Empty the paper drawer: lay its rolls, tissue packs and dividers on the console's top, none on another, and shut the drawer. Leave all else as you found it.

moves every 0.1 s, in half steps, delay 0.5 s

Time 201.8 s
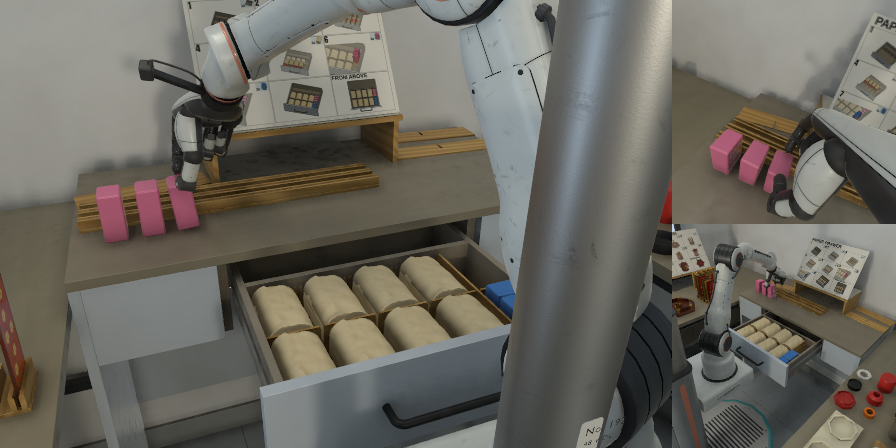C526 R434589479471596495466495594027t524534655i524600657m509564589r486561580l469559572e534501377

Rt498500501m500499507r500499506l500500505
Rt499500500m500499506r500501505l500500505
Rt502499501r500500503
Rt504501496i501498495m500500502r500500503l501499502
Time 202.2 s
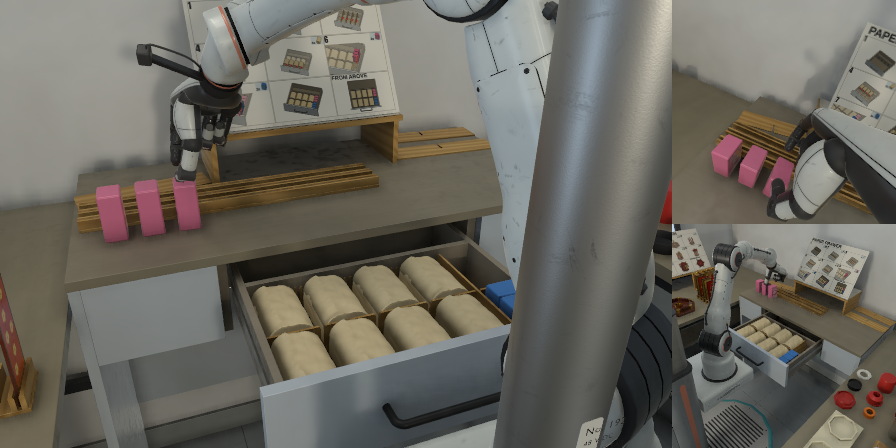C526 R434583478471596495466495594036t521527662i522607665m509563596r486559584l469558576e535500376

R509498496500498500500t502502499i500498500m499500500r500500501
R520498492501494497500t501501497i500499497m500500501r500500501
R540498486504488494500t500501500i500498499m500500499
R557498482504482490500t501504499i501496498m500500497r500500497l500501498
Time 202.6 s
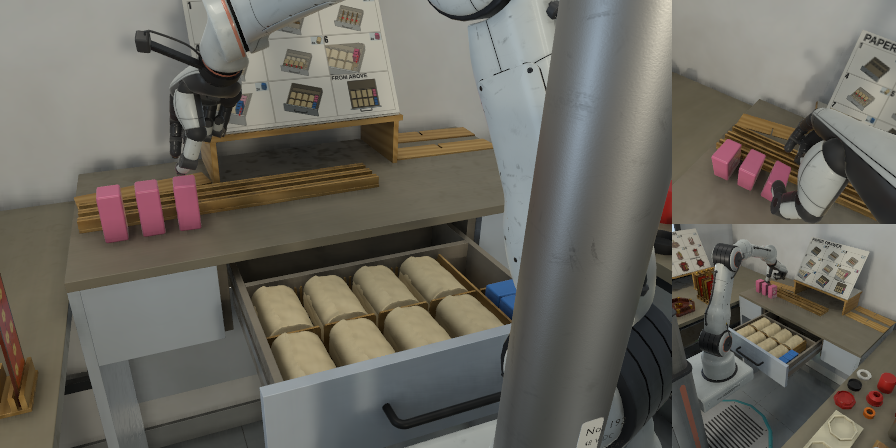C526 R435580479471596495466495594035t519527664i521606667m509562604r486558592l469556583e535500376

R569498479504478488500t500501500i500499500m500499500r499500500l500501500
R577496478506476487500t500502499i500498499m500500499r500500499l500500499
R580498475505476485500t500504499i500497499m500500496r500500496l500500496
R581500472505474485500t500498499i500502499m500500501r500500501l500499501
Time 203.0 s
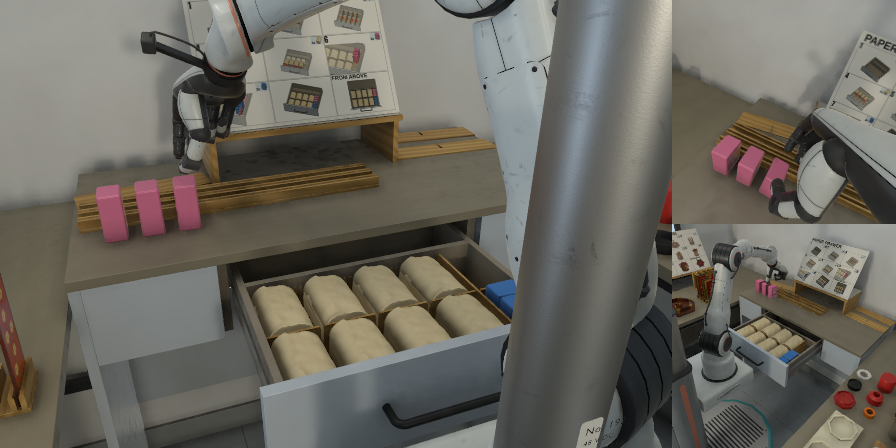C526 R437581478473596494463495593033t522529661i522604664m509562606r486557594l470555584e536500375

R581500472505474485500m500500503l500500502
R580500475505476485500r500500503
R582502474503474486500r500500501l500500501
R584504473501472487500
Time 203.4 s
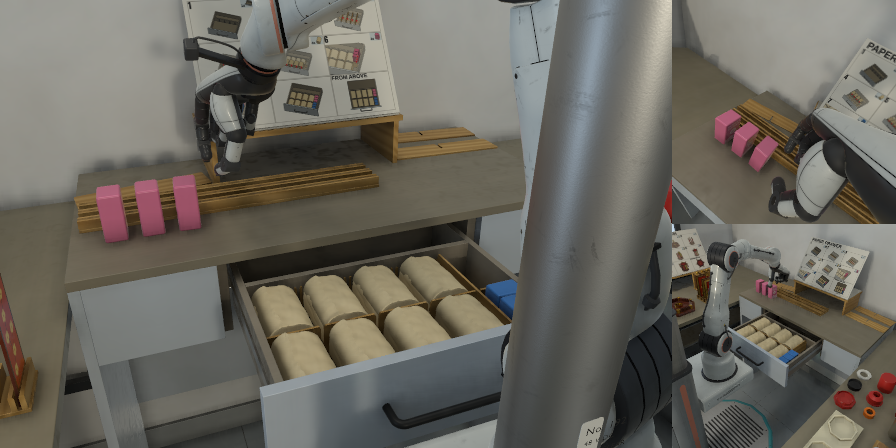C526 R453581473483598496447495585029t522531661i522601662m509562604r486557592l470556583e544496369

R589508475501470491500
R588512478498470494500
R589516480494468496500
R591518479492466497500
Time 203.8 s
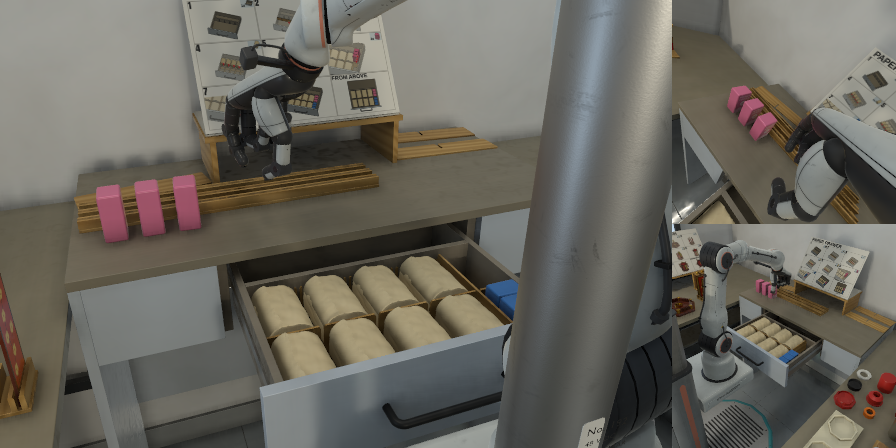C526 R471581467494600499432497573032t522529660i522604662m509562605r486557593l470556584e551494361

R589520480493468498500
R593522478491468499500
R591520479490468497500
R591518481492466497500
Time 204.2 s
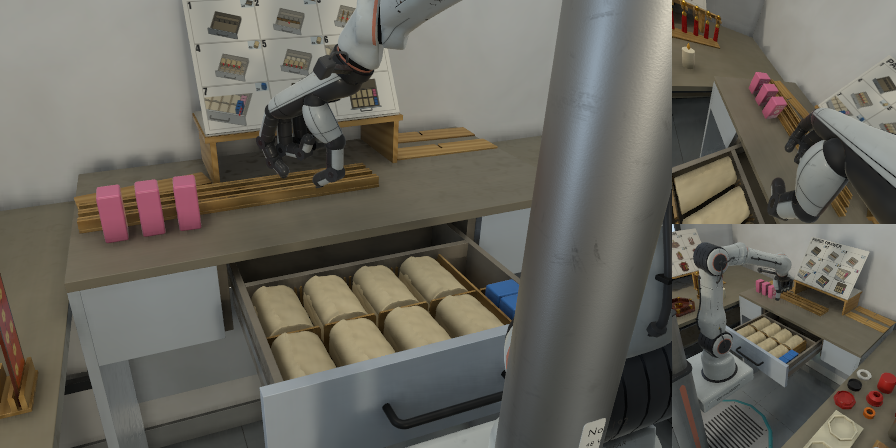C526 R490584462499600499417500556032t522529660i522604662m509562605r486557594l469555584e556493355

R590520482492466497500
R591522481490468497500
R591524481490468497500
R591524479490466497500
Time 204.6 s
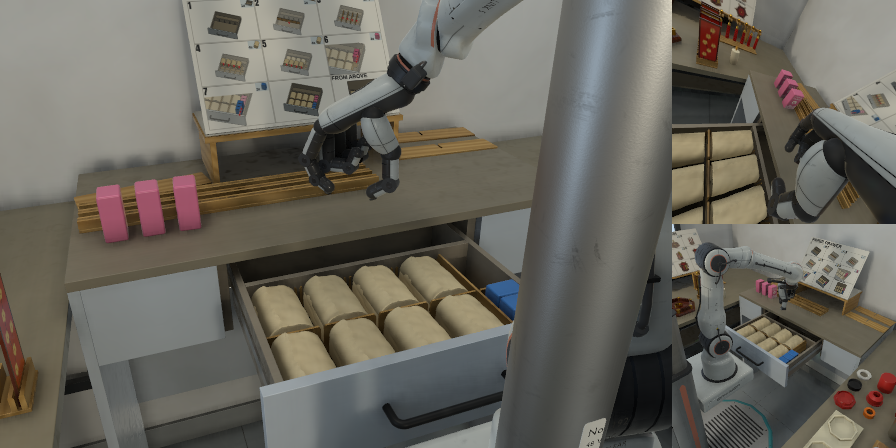C526 R510588457500600496406501534032t522529660i522604662m509562605r486557594l469555584e557493356

R590522477490466497500
R590520477492468497500
R587524481491470495500
R581532483490472496500
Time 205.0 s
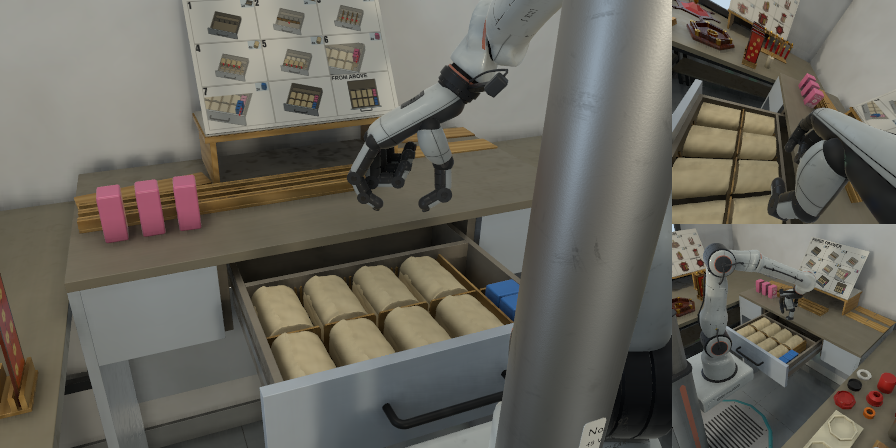C526 R529592453501600493400502509032t522529660i522604662m509562605r486557594l469555584e559494361

R574542486492478497500
R564548488492484497500
R552550490494488496500
R543550494497490497500
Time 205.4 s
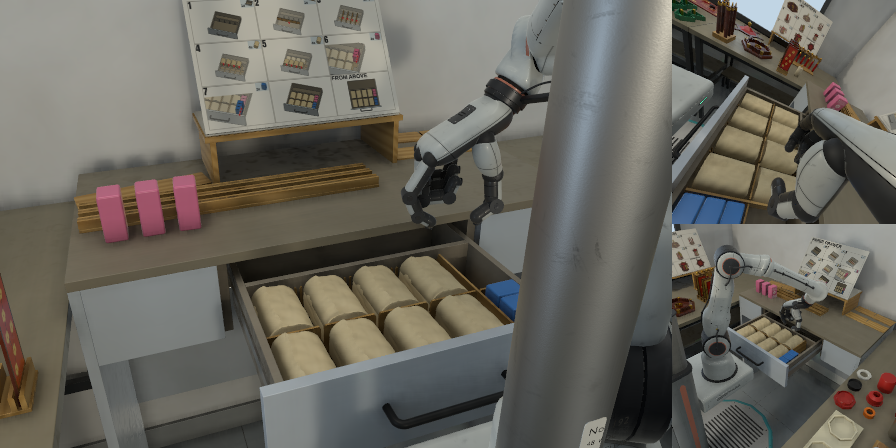C526 R549597448503600491401502484032t522529660i522604662m509562605r486557594l469555584e562495369

R530544495
R517540495497498499500
R507532497499498498500
R502524499
